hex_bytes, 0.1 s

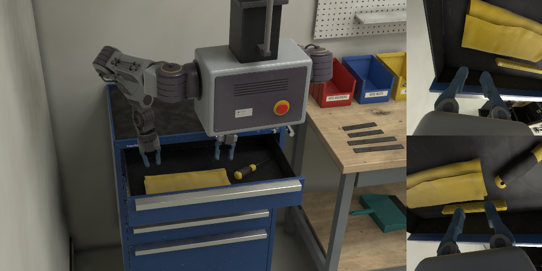R 90 1252 1760, -10 96 -27, 97 15 20, 36. L -169 1208 1660, 15 98 -13, 97 -12 19, 23. Base. Camera 1363, 1 55 83, 100 -1 0

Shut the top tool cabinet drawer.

7DF7EF78A8008008008006DE8517E582A8687FBD30800800800
